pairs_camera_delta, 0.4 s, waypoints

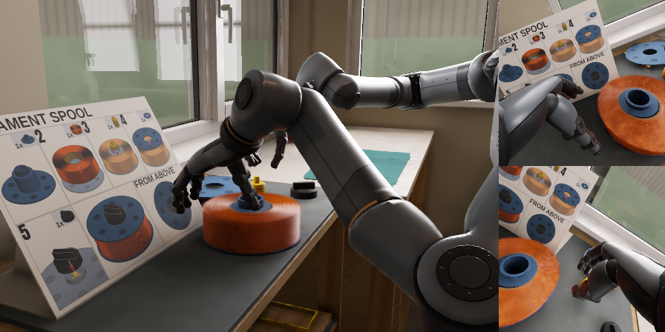R 34 -11 1031, -6 99 9, -92 -9 37, 33, tips 17 25 124, 26 75 125, 6 75 125, -15 75 121. L -48 58 793, 11 86 50, 94 8 -34, 96, tips 17 13 122, 29 -104 124, 6 -107 125, -18 -107 121. Camera 361, -1 -97 -23

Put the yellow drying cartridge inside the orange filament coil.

R: position x=-7 y=-11 z=+26 rotation rx=+2.5 ry=-5.3 rz=-2.2 grip=-16 thumb thumb_x=+1 thumb_y=+12 thumb_z=-3 index index_x=-1 index_y=-12 index_z=-2 middle middle_x=+0 middle_y=-9 middle_z=-1 ring ring_x=+0 ring_y=-7 ring_z=+0 | L: position x=-6 y=+0 z=-12 rotation rx=+0.0 ry=+3.2 rz=+0.7 grip=-1 thumb thumb_x=+0 thumb_y=+0 thumb_z=+0 index index_x=+0 index_y=-2 index_z=-1
